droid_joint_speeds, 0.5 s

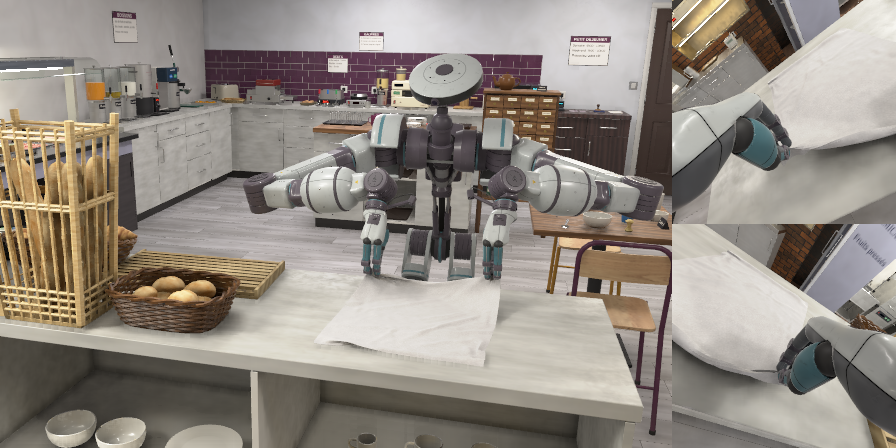R joints 93 50 -69 131 43 -94 78, 623 -126 970, -1 1 -100, 100 -9 -1, 0, tips 22 55 150, 30 68 153, 6 69 153. L joints 99 60 -70 127 53 -83 63, 652 200 1003, -3 1 -100, -100 3 3, 0, tips 21 -54 151, 30 -70 154, 6 -68 152. Torso joints 439. Camera 2397 190 1599, -94 -23 -27, -24 97 1

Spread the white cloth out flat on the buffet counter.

[0.23, -0.03, 0.15, -0.03, 0.32, -0.11, -0.15, 1.00, 0.000, 0.000, 0.000, 0.000, 0.000, 0.000, 0.000, 0.000, 0.000, 0.15, -0.01, 0.12, 0.03, 0.18, -0.16, 0.00, 1.00, 0.000, 0.000, 0.000, 0.000, 0.000, 0.000, 0.000, 0.000, 0.000, 0.000]
